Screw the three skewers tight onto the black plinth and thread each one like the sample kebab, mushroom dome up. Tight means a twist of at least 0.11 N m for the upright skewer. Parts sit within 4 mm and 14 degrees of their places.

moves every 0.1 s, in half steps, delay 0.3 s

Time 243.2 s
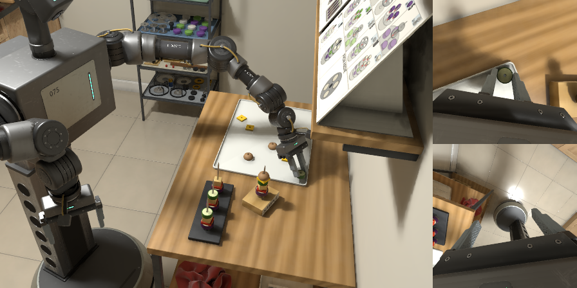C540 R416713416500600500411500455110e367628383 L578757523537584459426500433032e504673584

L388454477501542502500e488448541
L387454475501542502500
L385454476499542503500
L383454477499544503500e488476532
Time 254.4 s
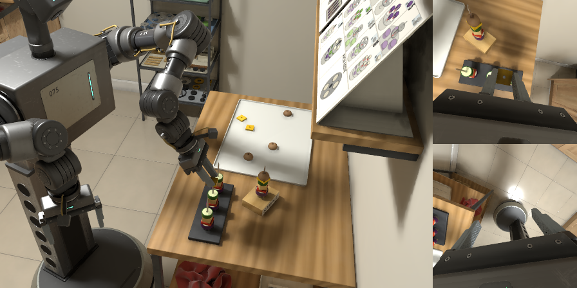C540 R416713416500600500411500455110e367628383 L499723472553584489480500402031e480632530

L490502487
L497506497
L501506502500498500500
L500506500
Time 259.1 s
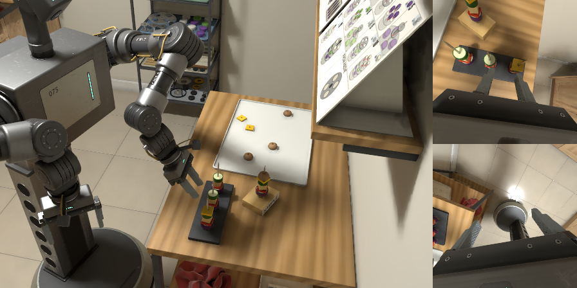C540 R416713415500600500411500455110e367628383 L490733476554583489480500402044e476636522

L524514619
L534516616
L543516612
L550516611500502500500e544514623
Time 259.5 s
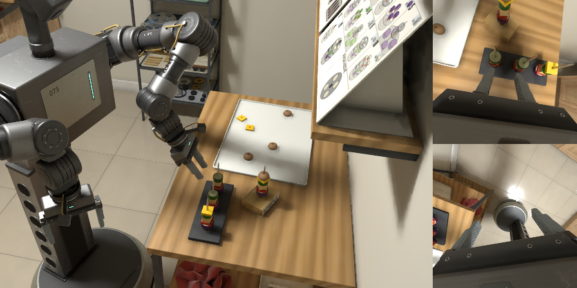C540 R416713416500600500411500455110e367628383 L492736500553584488479500402044e486634536

L553514610e539518641
L554514607e536540664
L554514607e528556688
L555516609e508562697
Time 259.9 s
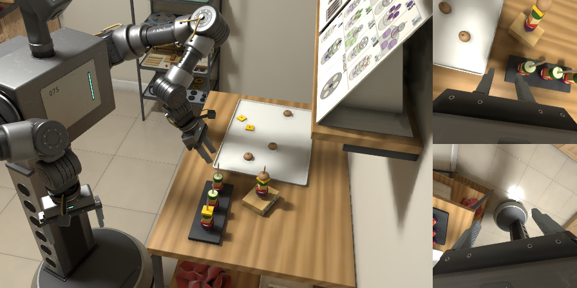C540 R416713416500600500411500455110e367628383 L500739522553584488479500402044e495637557

L555514609500502500500e483570702
L554514607e462580698
L555514609e442578688
L555514609e426564664
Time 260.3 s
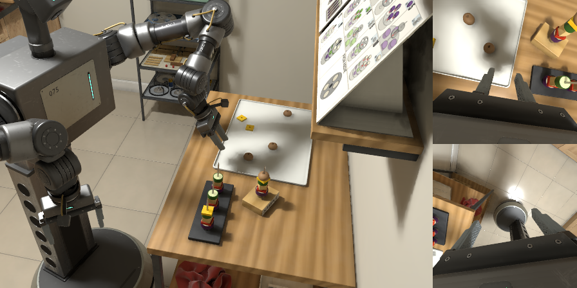C540 R416713416500600500411500455110e367628383 L511742543553584488478500402044e501646592

L554512607e419550639
L555512609e416538618
L555514609501502497500
L553516604
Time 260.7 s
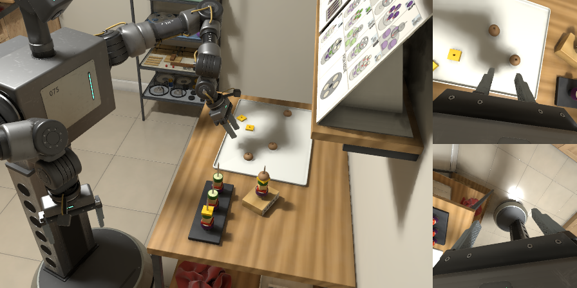C540 R416713416500600500411500455110e367628383 L522745564553584488478500403044e491660628

L550524598500502500500
L541528578
L525534548
L508530518
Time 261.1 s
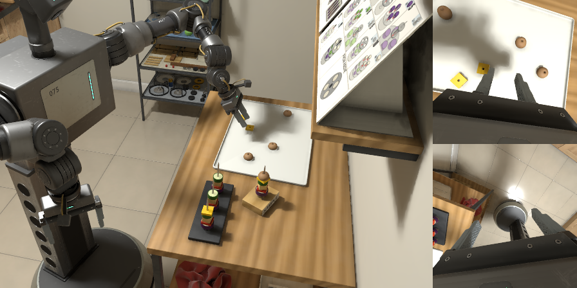C540 R416713416500600500411500455110e367628383 L533748585553584488477500403044e476667649

hold
hold
hold
L500500500
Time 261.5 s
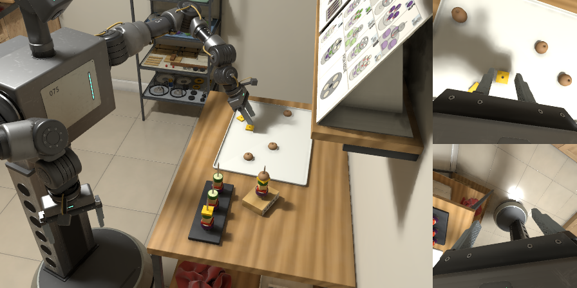C540 R416713416500600500411500455110e367628383 L539754597552584487476500403044e470670653

L500504500
L500522500
L498540501
L498546501
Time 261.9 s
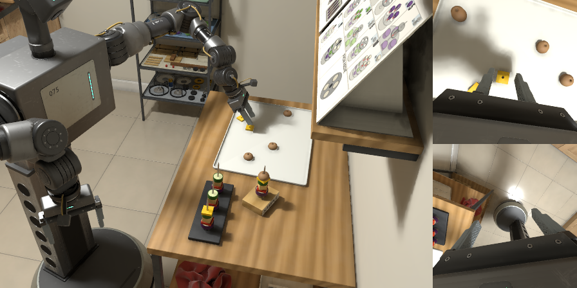C540 R416713416500600500411500455110e367628383 L539755597553584487477500403044e470670653

L500536500
L500520500
hold
hold
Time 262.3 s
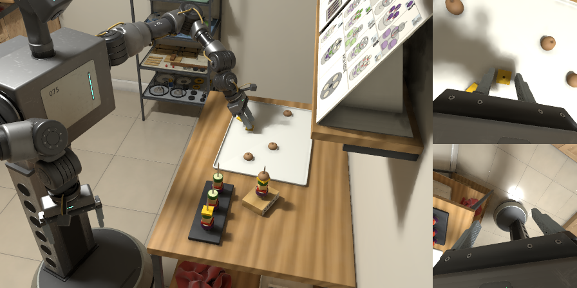C540 R416713416500600500411500455110e367628383 L539761597553584487477500403044e472672652

L499498498500498500460
L500498500500498500460
L500500500500500500460
L500500500500500500461
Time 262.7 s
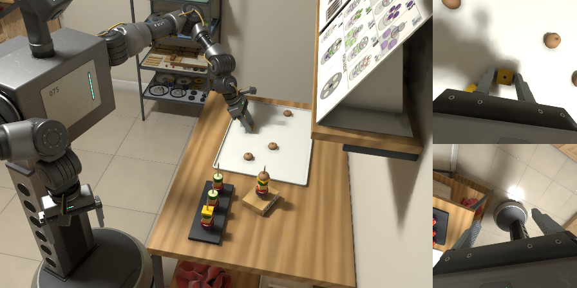C540 R416713416500600500411500455110e367628383 L539764597553584487477500403044e473672651

hold
L500500500
L500496500
L499476498
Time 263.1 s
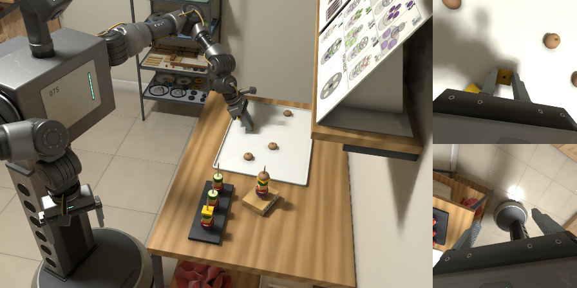C540 R416713416500600500411500455110e367628383 L539763597553584488477500403031e473672651

L496454491
L486438465
L475438437
L469444411
L464456398
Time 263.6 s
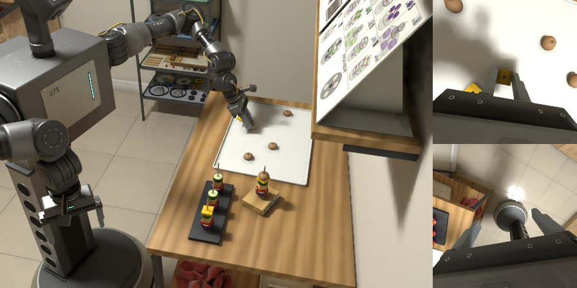C540 R416713416500600500411500455110e367628383 L538759596553584487477500403031e472672652

L461462392
L460464391500498500500
L460462391e576452388
L458462391e573448371
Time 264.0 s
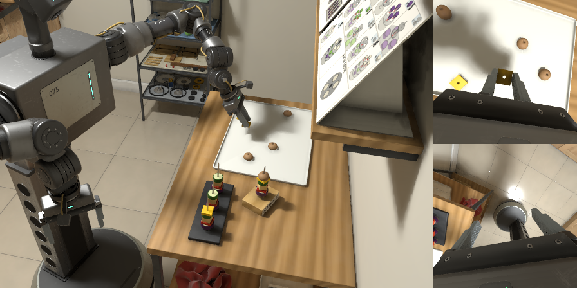C540 R416713416500600500411500455110e367628383 L533748581553584487477500403031e479668646

L458462391e563440360
L459464393e549430349
L460464395e532420342
L458464396501498502500e515416337
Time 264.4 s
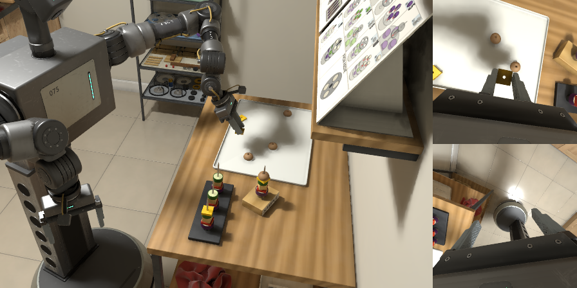C540 R416713416500600500411500455110e367628383 L525741560554584488478499402031e493659625

L457462394e500422343
L459462393e484426351
L458462391e470430360
L459464393500500500500e463442369
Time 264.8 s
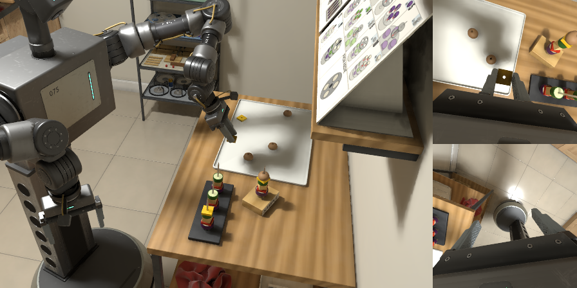C540 R416713416500600500411500455110e367628383 L516734539553584488478500402031e500645595

L459470393
L458480391500498500500e456472382
L458488391e445470382
L460494395e445480391
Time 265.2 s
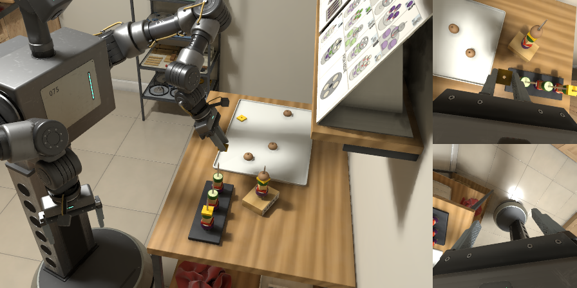C540 R416713416500600500411500455110e367628383 L508726518553584489479500402031e495631567

L462496405
L468496422
L479498446
L488500466
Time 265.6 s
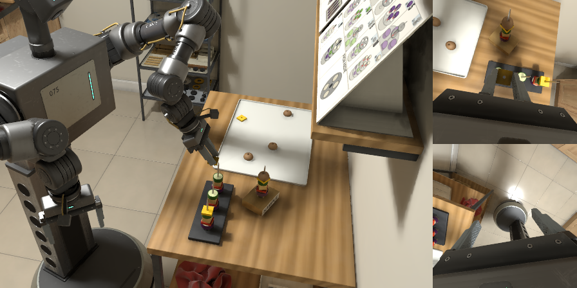C540 R416713416500600500411500455110e367628383 L500724497554584490480501402031e485626543

L495502485
L497504495
L500506500
L500506500
